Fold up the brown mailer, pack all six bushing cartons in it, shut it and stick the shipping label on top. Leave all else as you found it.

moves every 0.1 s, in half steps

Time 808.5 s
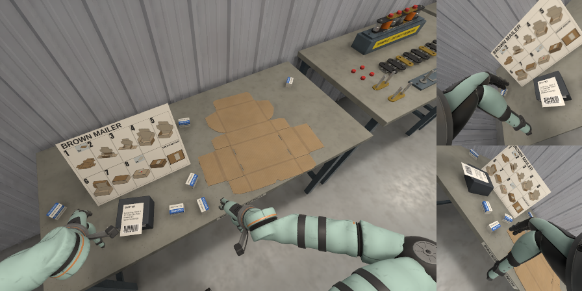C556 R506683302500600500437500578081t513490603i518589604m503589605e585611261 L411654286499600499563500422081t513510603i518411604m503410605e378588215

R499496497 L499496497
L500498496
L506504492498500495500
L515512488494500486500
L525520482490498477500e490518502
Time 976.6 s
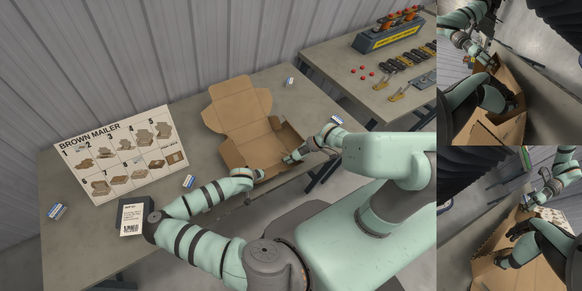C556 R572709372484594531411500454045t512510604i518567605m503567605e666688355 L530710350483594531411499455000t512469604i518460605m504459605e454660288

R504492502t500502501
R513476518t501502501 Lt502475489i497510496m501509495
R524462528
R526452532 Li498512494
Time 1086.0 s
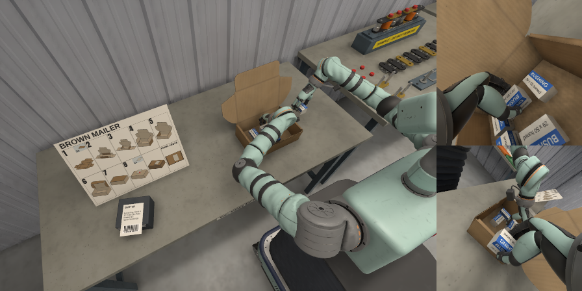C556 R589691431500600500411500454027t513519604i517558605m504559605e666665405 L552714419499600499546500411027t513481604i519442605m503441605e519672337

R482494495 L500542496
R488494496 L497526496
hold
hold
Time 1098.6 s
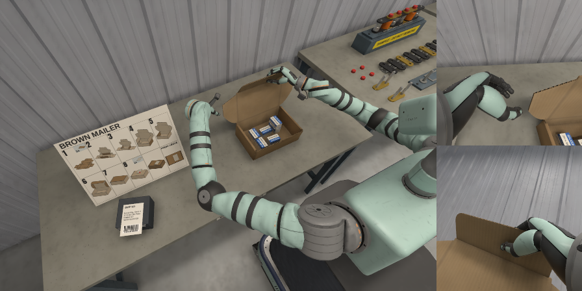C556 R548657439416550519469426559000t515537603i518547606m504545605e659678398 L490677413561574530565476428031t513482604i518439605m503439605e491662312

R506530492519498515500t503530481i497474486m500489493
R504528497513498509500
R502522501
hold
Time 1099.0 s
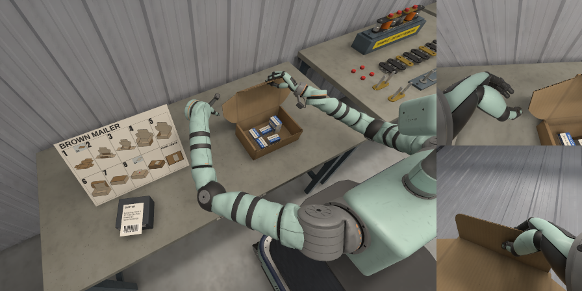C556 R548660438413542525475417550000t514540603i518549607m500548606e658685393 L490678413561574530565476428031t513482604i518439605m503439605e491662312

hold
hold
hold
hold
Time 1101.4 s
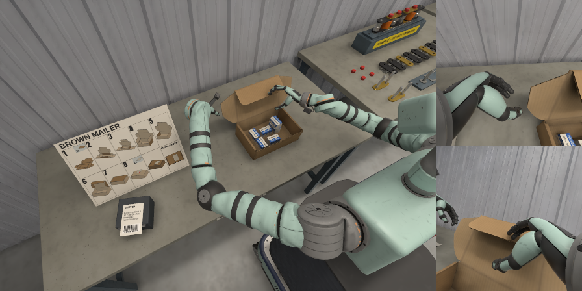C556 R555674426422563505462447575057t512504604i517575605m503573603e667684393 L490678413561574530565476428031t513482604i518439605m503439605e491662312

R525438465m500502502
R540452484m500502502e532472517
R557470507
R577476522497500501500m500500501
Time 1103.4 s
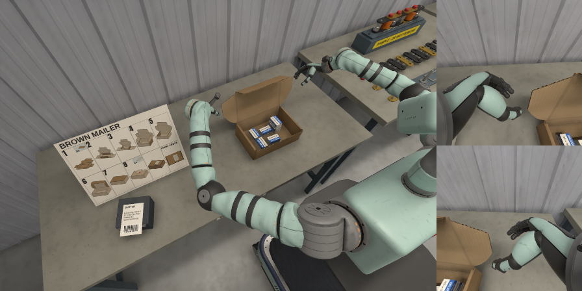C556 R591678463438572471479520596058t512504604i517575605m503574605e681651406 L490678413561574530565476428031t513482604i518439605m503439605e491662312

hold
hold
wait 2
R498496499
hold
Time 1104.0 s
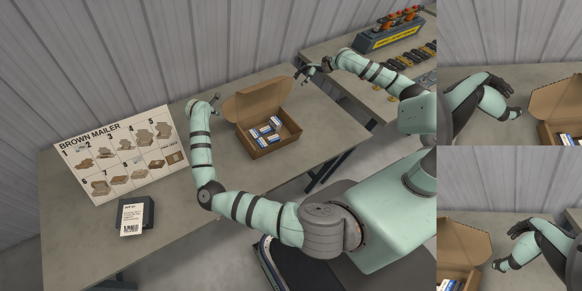C556 R591678463438573471479520596058t512504604i517575605m503574605e681651406 L490678413561574530565476428031t513482604i518439605m503439605e491662312

hold
hold
R486500493499502497500t500507500i500493500m500494500 L518498505502496501500t500496500i500504500m500505500
R469506486499504497500t500513500i500487500m500489500 L537500510505492503500
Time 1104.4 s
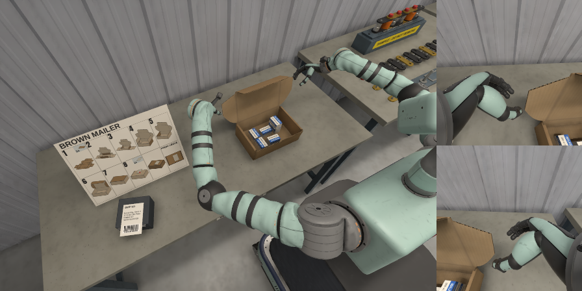C556 R588678462438573471480521596052t512507604i517572605m503571605e680651407 L493678414560574532566477429028t513481604i518440605m503441605e491663312

R460506482498504499500t500513500i500487500m500488500 L544502516503492504500m500504500
R459506479498502499500t500512500i500488500m500488500 L546502519501496503500t500493499i500504499m500502499
R465504480t500502500i500499500m500499500 L541500517t500500501i500501500m500501500
R472502481t501513498i500492499m500496499 L530500511t500496500i500502500m500502500
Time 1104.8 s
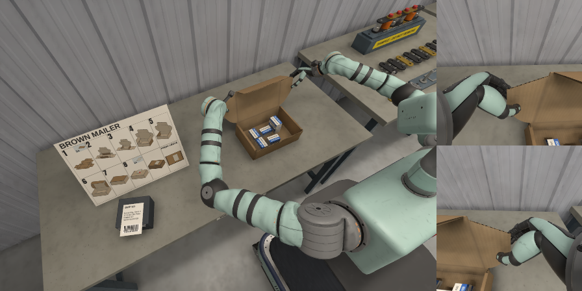C556 R580680458438573471481522596030t512518604i517560605m503561605e675652408 L501679418558574534569479430020t513477604i518444605m503444605e493664315

R484500487t500501500i500497500m500497500 L518500505t501489497i499507498m500504499
R497498494t500503500 Lt500501500i500499500m500499500
Rt500506499i500496499m500497499 Li500498501
Rt502519494i500488497m500493498 Lm500497501
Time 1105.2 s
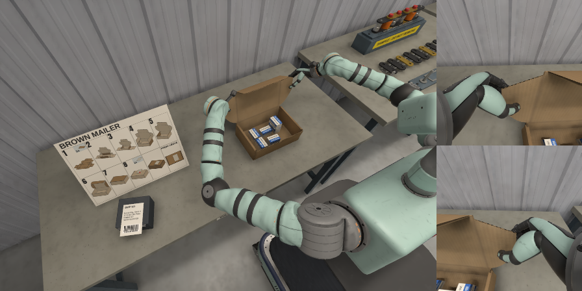C556 R579680458438573472481522596018t513525604i517555604m503557605e674652408 L503679419558574534569479430019t513476604i518444605m503444605e494665316

Rt500502500i500498500m500497500 Lt500500501i500500501m500502501
Rt500498502i500500502m500497501 Lt500496500i500505500m500504500
Rt499494503i500501502m500497501 Lt500495500m500505500
Rt500499502m500496501 Lt500495500i500506500m500505500
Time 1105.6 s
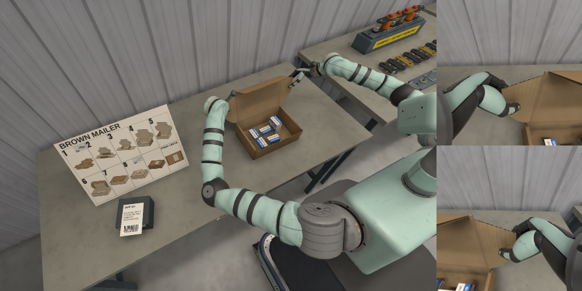C556 R579680458438573472481522596012t513527604i517552605m503552605e674652408 L503679419558574534569479430013t513473604i518448605m503448605e494665316

Rt500503500i500495500m500495500 Li500505500m500505500
Rt500504500i500495500m500495500 Lt500496500i500505500m500505500
Rt500505500i500495500m500494500 Lt500496500i500506500m500505500
Ri500494500m500494500 Lt500496500i500506500m500505500
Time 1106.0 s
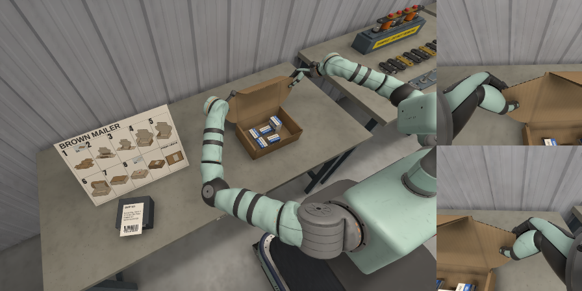C556 R579680458438573472481522596003t513531605i517546606m503547606e674652408 L503679419558574534569479430003t513469604i518454606m503453606e494665316

Rt500504500i500495500m500496500 Lt500496500i500506500m500506500
Rt500507498i500495498m501497498 Lt500496498i500504498m500502498
Rt502517493i499490495m501494496 Lt501486494i499509495m500505497
Rt503525487i499485491m501491494 Lt503476488i499513492m501507495
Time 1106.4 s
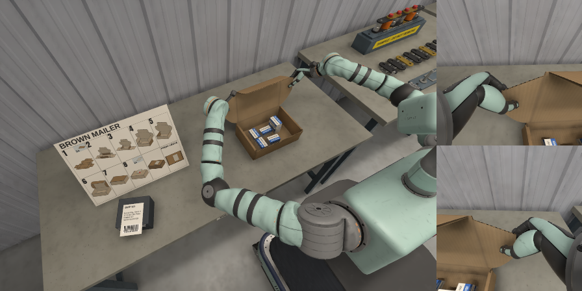C556 R579680458438573471481522596000t513533604i517543605m504546605e674652408 L503679419558574534569479430000t513468604i517458605m503455605e494665316

Rt503525487 Lt503474487i499514492
Ri499484492m500489495 Li499515492m501508496
R503496499
L500496496t504476489i500516492m500509496
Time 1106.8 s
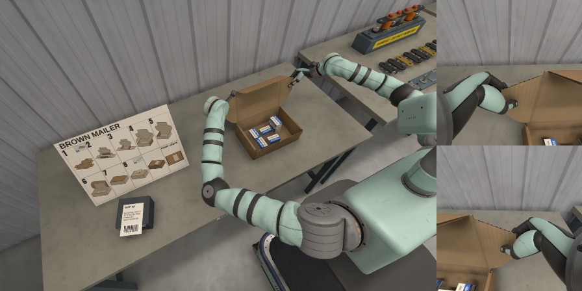C556 R579681458438573471481522596000t512534604i518543605m502545606e674652408 L503679419558574534569479430000t513466603i518457605m505455605e494665316

Rt504524488
L502496496
R504498497500502500500 L503496495500498500500
R505496496501510498500 L504496493501490503500e504508500
R505494491502520496500 L506496489500480504500
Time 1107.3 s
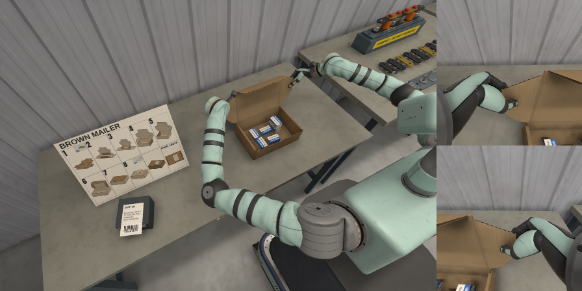C556 R579680458438574474485521596000t513533604i518542605m502545606e674652408 L503679418556575536571480433000t513466604i518457605m505454605e494666315

R506494485503528495500 L507496486497476505500
R506492480502530492500 L510496485497474505500
R505492473502530492500 L515494483495472504500m499510494
R501492467504530493500 L521494482495472504500
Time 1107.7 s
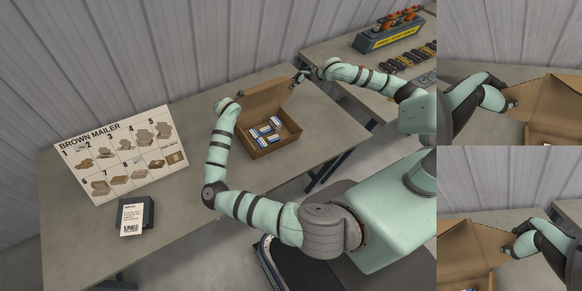C556 R580680454437577489507519598000t512534604i518542605m502546606e675649408 L505679416544578545584481449000t513466604i518457605m504454606e493666314

R499490463503530495500i498486493m503488493 L529492483497472505500
R494490459502528496500 L535492484497474505500
R487490460502524496500 L539490486497478505500
R481490463500520496500 L541490490498482504500t506477489
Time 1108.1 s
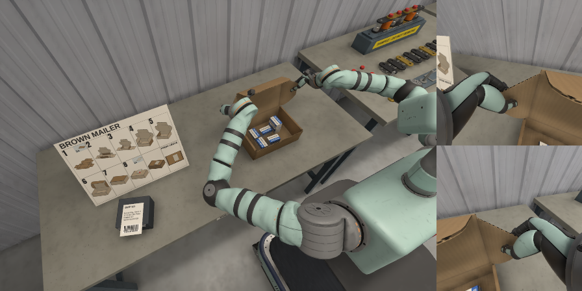C556 R580679447439579505529516594000t512534604i517543605m508545605e673648409 L510678412531580551593485468000t512465604i518456605m502455605e495666317

R478490468500516496500 L540490496499484502500
R475492469502512496500 L537492499497488501500t504477488i498518491m502507497
R479494476501508498500 L529492501497492501500
R482496479499504497500t504525488 L521494502
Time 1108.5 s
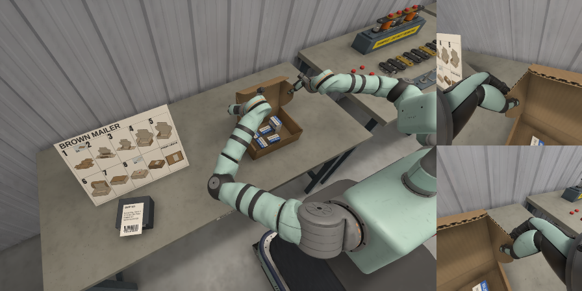C556 R576678443442581513540514591000t514533604i517544605m507544605e666647410 L516677412523582553597486478000t516466604i517454606m504457604e498666322

R487496486498502499500 L517494502500500500500
hold
Lt499477489
R496498491
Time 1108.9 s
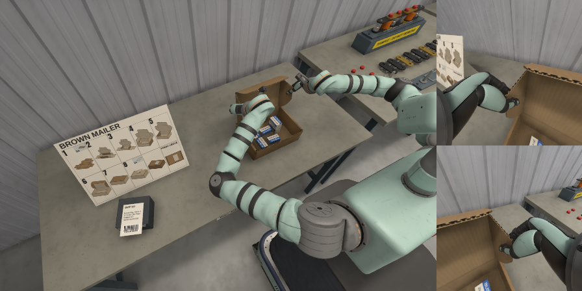C556 R575678442444581515542513590000t516533604i517545606m507544605e664647410 L517677413521582553597488480000t516466604i517454606m504457604e499666323

Rt501519491i500487494m497492496 Lt499483492i500515494m500505498
Rt500507498i500495499m499497499 Lt500494498i500505498m500502499
Rt500499500i499500500m501501500 Lt500501500i499500500m500499500
Rt498498500i498500499m502502500 Li498500500m500498500
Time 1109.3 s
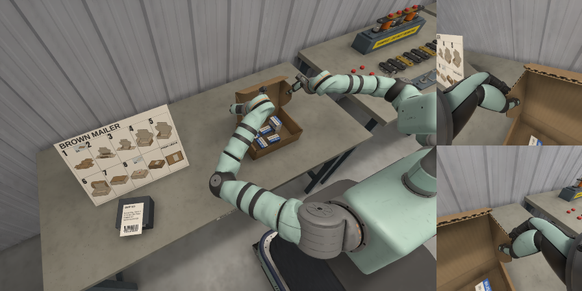C556 R575678442443581514542514590001t517532604i518547607m507545605e664647410 L518676413522582553597487480001t517467604i517451607m504455605e499666323

Rt498498500i499501499m501503500 Lt499502500i499499500m500498500
Rt499498500i499501499m501503500 Lt500502500i499499499m500498500
Rt498494500i499506499m500506500 Lt499506500i499495499m500494500
Rt498489500i500512499m499510500 Lt498512500i500489498m500488500
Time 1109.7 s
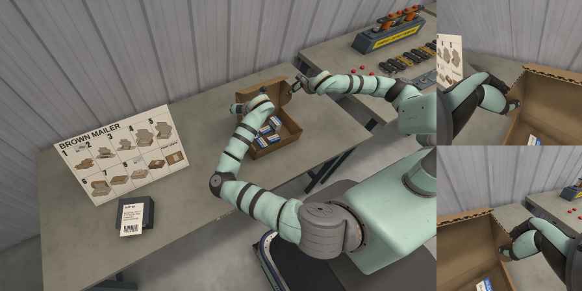C556 R575678441443581513541514590010t515528604i517551605m507550605e664647410 L518676413523582553597486479008t516470604i516447606m504451605e499666323

Rt498484500i500519498m498515500 Lt497517500i501483497m500483500
Rt498482500i500525497m498516500 Lt497519500i501478496m499479500
Rt499482500i500526497m499514500 Lt498519500i502476496m499481500
Rt499488500i500516499m499515500 Lt499512500i501488500m499481499
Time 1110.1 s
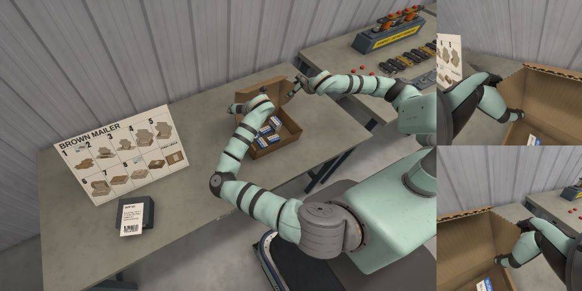C556 R574678441443581513541515590053t513509605i517578603m505569605e664647410 L518676413523582553597486478054t513491604i518422602m503428605e499666323

R501496498i500502502m498512500 Lt499507500i500499502m499486498
Ri500494503m497509499 Li500505503m500491499
Ri500492502m498502499 Li500506502m500502500
Ri500494501m499497500 Li500504502m500507502
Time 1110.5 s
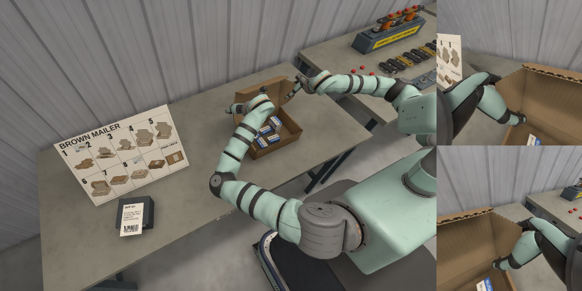C556 R575678441443581513541515590061t513505605i517576605m503579605e664647410 L518676413523582553597486478062t513496604i518424605m503417604e499666323

R504496500503498499500 L497498496500502500500i500503501m500508501
R522492505508490497500i500497501m501496501 L482494486503510508500m500505501
R543486513514480494500i500499500 L465488475505520516500i500502500
R555482520525468491500i500501500 L452482471508532524500i500499500
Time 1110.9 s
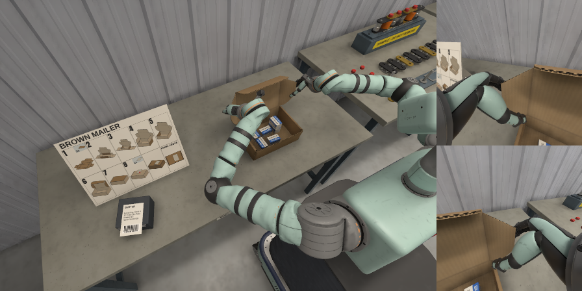C556 R579677443444582513534508594057t513504605i517572606m504575605e670647409 L514676411523582552595492471057t513496604i518427606m503425605e496666318

R560482524533458488500e583486484 L445480471508542531500
R553488532534454486500 L440486476510546537500
R545492539536452487500 L440492485511548540500
R531494545539450486500 L448496500511550540500
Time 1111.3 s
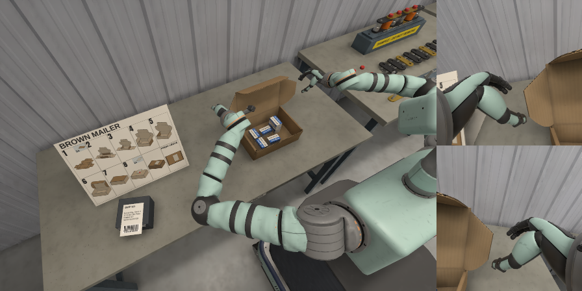C556 R592674452448583517494477597057t513504605i517574606m504574606e688644405 L500673406517584551574523437057t513496604i518426606m503426605e487663302

R515498546539450486500 L456498515512550538500
R496502538535454489500 L472500528511546535500
R480502530531460489500 L491504536511540531500
R466502518522470491500 L507504538509530522500
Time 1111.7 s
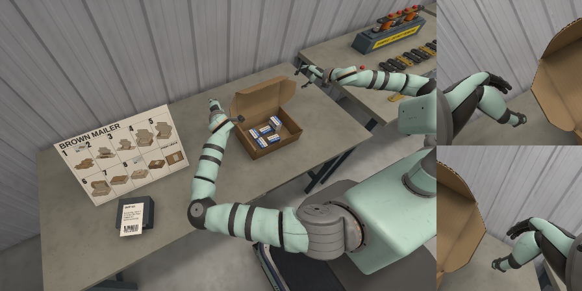C556 R590675461450584521461456581057t513504605i517574606m504574606e690643404 L495674413512584553541544420057t513496604i518426606m503426605e485660298

R459502510516480495500 L517502533505520516500
R473500504510490498500 L512500520503510508500
R492498498 L506496505501504503500
hold
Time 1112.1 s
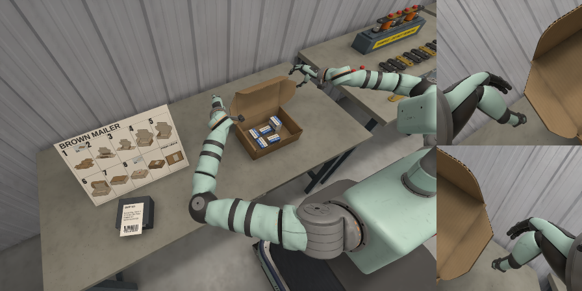C556 R585676462450583522455452575057t513504605i517574606m504574606e686644406 L497674417511584553533547418057t513496604i518426606m503426605e486659302

R502496496
R498496495 L504498497503500499500
R487494482502496505500 L519498494505502498500
R477492470504494509500 L535496493509502500500
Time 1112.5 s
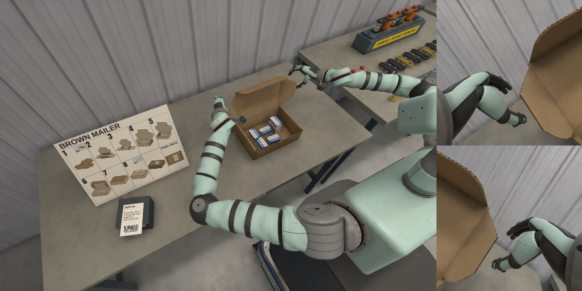C556 R583675459447582522455450574057t513504605i517574606m504574606e686645406 L500674416512583555532549419057t513496604i518426606m503426605e486660301

R474492471503496506500 L537496499
R477494479 L528498503503502499500
R484498487e487500504 L518498505
R490498493500498500500 L512498502
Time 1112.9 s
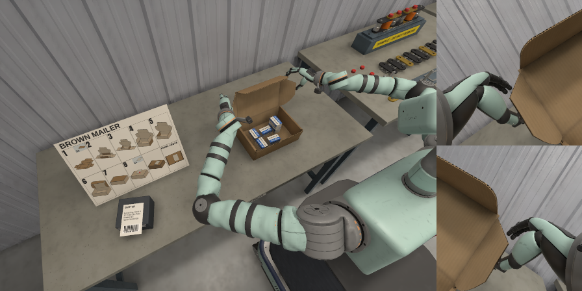C556 R578675456445581522454449573057t512504605i517574606m504574606e684648406 L505674417513581557531551420057t512496604i518426606m503426605e488664303

R497496494 L510498498
R498496490 L508496497501502498500
R497496485498498504500 L512494495502504496500t501500500
R494494481496494507500t501500500 L519492494504506493500e496494498
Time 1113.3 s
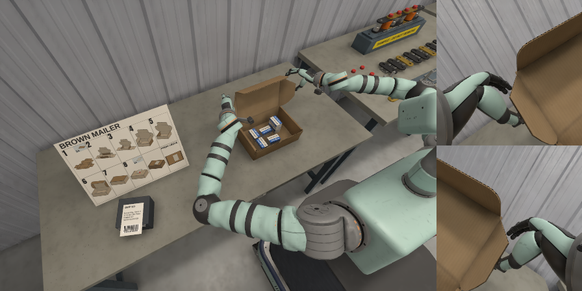C556 R577675453444580520454449573057t512504605i517574606m504574606e684648406 L507674417516581557531551420057t512496604i518426606m503426605e488664302

R490494481485486512500 L522492498500512478500e493482501
R485496485470482518500 L520494501498518465500
R487496491468480519500 L516496504498520465500
R488496492472480519500t502500500 L512496504500520466500t502500501e488456510
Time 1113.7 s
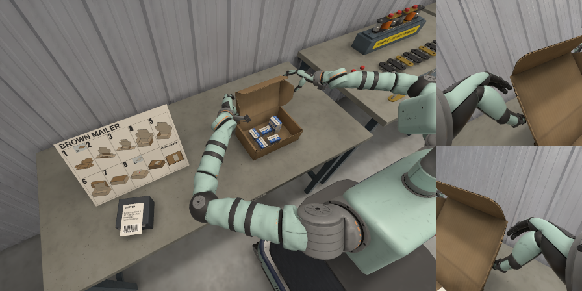C556 R574674450432574496449458575057t511504604i517574606m504574606e683642407 L512673418542574552531543415057t511496604i518426606m503426605e486659302

R488496494474482520500 L507496504499518468500t503500501
R490494497475484518500 L504496505499516468500e502488514
R494490499477484518500t503501500 L510494507502516470500t503499500i500499500
R488492489485482519500t504501500 L521494507508518475500t502492500i500503500m500503500e530570520
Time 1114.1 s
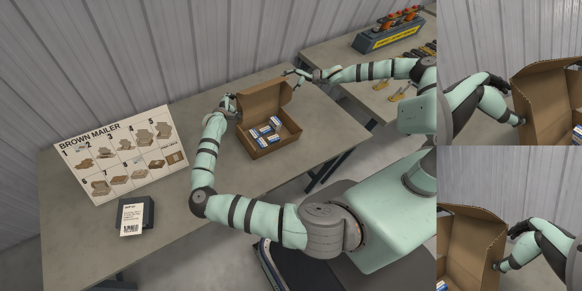C556 R571673449424560475445463575058t511503604i517574606m504574606e674624409 L514673420564562546529537412059t511497605i517425606m503426605e486656305

R483496476494482520500t504502500 L529494501515518483500t502484500i500508500m500505500
R493500465508486520500 L532494487522514496500t502477498i500514499m500507499
R504500457521492520500 L534496473529510506500t502485499i500509500m500504500
R514504451532496521500 L535502459536504514500t502489498i501509499m500507499
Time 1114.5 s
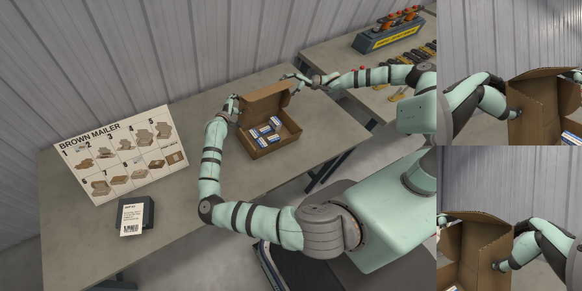C556 R570673442419552473445448566059t513503604i517574606m504574606e676631409 L520672416569552550521552417036t512481604i517433605m503432605e491671304

R522508448536498521500t503503501 L535508450540502518500t501495499i501507499m500507500
R527512449538500522500t502503501 L533512450540502518500t501498499i501506499
R526516450538500522500t502504501 L532518451540500518500t501500500i501504500
R525522457538500522500 L528522454539500520500t501502500i501502500
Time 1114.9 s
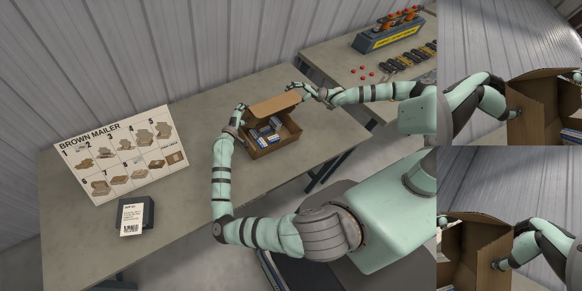C556 R575676432411544487455423546058t514504605i517574606m504574606e686645406 L525675406561545565511577437031t512481604i517435605m503438605e501689294

R521528459539500520500t501504500 L525526457539502520500m500499500
R518532462539500520500 L523532460541502521500t500503501i500501500
R516534465538498522500t499503500 L519536463541500521500
R515538467538500522500t499502500 L517540464541498521500t500502500
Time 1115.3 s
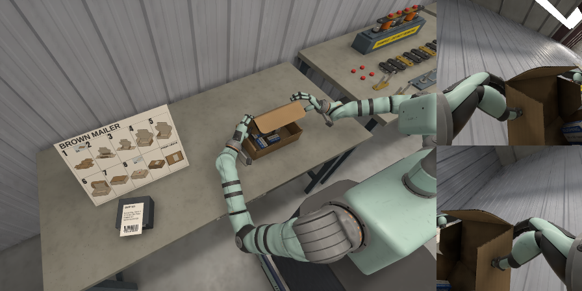C556 R579683425405532499469407521056t515506605i517574606m504574606e689657402 L529682398555532577498593463036t512484604i517433605m503437605e521705290

R513536471536502518500t498501500 L512540468536498518500
R507522483521502511500 L507526481521498511500t501501500
hold
Rt499500500
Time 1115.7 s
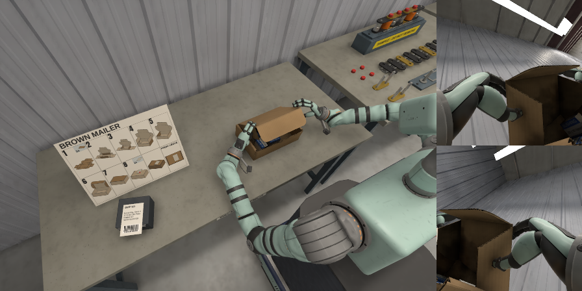C556 R581687422403525504476403509056t513506605i517574606m504574606e689665399 L530686395552525582491597476037t512485604i517433605m503437605e531709289

Li500502500
Lt501501500
R500492496497498485500t500504500i500496500m500495500 L498494495484502505500m500499500
R506486492486496452500 L498486487451504515500t501502501i500502500m500498501
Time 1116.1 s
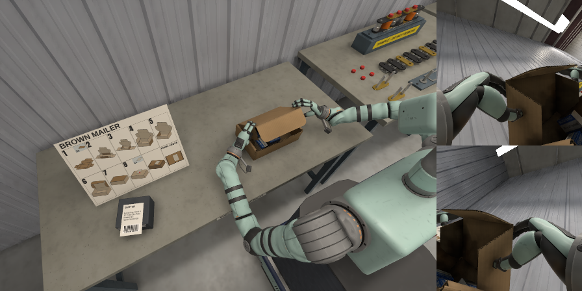C556 R581687422406535502466407511053t511506605i517572606m504572606e690662400 L530686395552536578488593465039t512486604i517432606m503437605e528708288

R513480489472494432500m500495500 L500478482429506520500t501503501i500501500m500496501
R511476488465492428500t501504500i500496500m500497500 L504474484424508512500t501503500i501500500m500496500
R506476492455494434500t501507499i500496499m500497499 L503476490421506500500
R504478497443500441500t501516498i500489499m500494499 L501480494418500489500
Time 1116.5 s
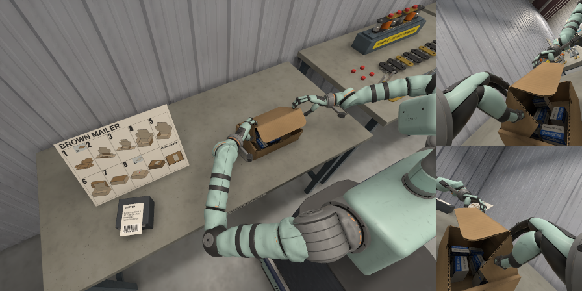C556 R583685420431571484428437529045t512511605i517569605m504568606e692635404 L531683392552572547480563425044t513489605i518431606m503433605e494683284

R502482496432504444500t502520496i500487498m500493498 L500480496416494479500
R502482496424508447500t500496500i501500500m500501500 L501480498413490468500i500502499
R502480496421514448500e378380491 L502480501413486464500i500501500
R496480498423522449500i501507501m499504501e399422486 L505480503416478466500
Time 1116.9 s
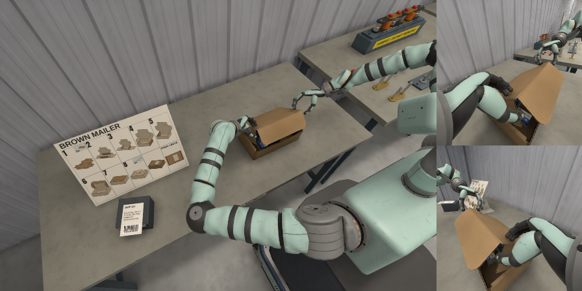C556 R585681418461570441417501556040t513515604i518566605m504568605e671604404 L531680391570571496497498400044t513489604i518433605m503432605e484660295

R490484493438536454500e431448485 L513482505431464476500
R482486482471558465500i500501500e471452478 L525488504456440498500
R481492472505564482500e514470482 L530494498486434518500
R488504467537546503500m500499500e576552515 L531502492526454529500m500500501
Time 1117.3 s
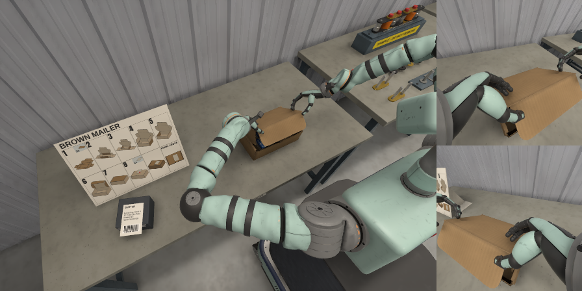C556 R580680414451570449448523582045t513511604i518568605m503569605e666594400 L536679392569572510537476410044t513489604i518433606m503432605e482646299

R496514473558524514500e609630537 L527508491552476538500
R501514489570512525500e592660532 L521516495564488542500e504528484
R502520492576506532500e566670516 L513520496568496542500e522614457
R501522489573504533500e548672503 L511522492566500541500e543664443
